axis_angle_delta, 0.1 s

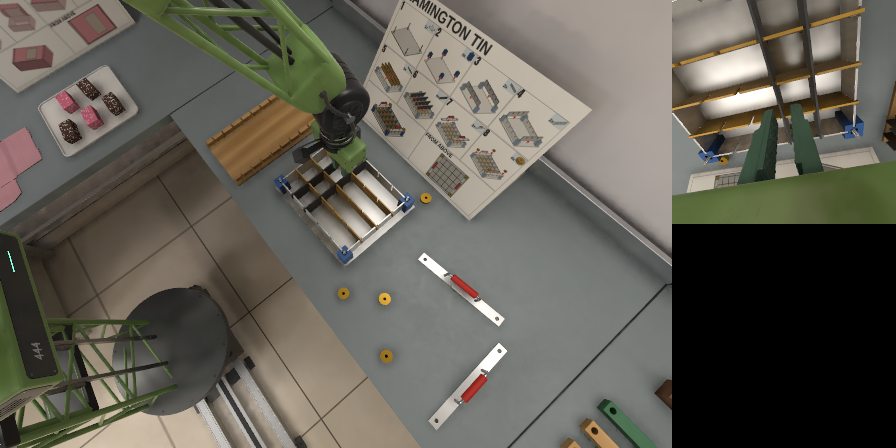R 868 -65 933, 0 0 -100, -12 99 0, 17. Base. Camera 707 -361 1556, 12 30 -95, 83 -56 -7

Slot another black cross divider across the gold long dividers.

position: 0.5 2.2 0.7; rotation: 0.00 0.00 1.00 5.9
base: 0.0 0.0 0.0
